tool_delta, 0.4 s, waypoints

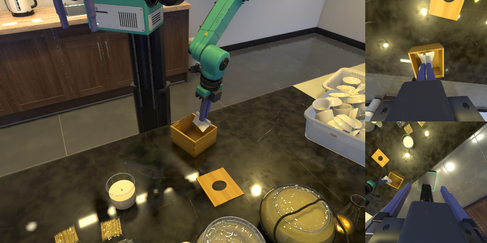R -275 207 683, 0 100 0, -95 0 31, 80. L 71 533 706, -10 99 10, -75 -1 -66, 3. Camera 673, 0 62 79, 100 0 0

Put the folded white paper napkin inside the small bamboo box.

R500500500500500500500 L462505509500497494503
